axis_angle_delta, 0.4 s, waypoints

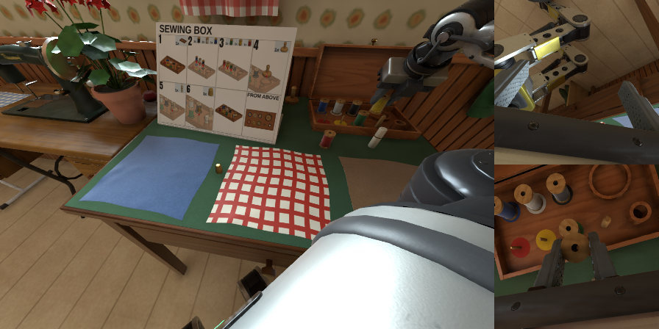R 261 -629 892, 34 -40 -85, -76 -65 0, 29. L 191 334 893, -8 -36 -93, 97 -23 0, 110. Base. Head -35 46. Camera 106 -46 1105, 57 -40 -72, -57 -82 0

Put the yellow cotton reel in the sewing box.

right position: 5.6 2.6 -1.9; rotation: 0.08 -0.05 1.00 4.5; gripper: 2.5
left position: 0.0 0.0 0.0
base: 0.0 0.0 0.0
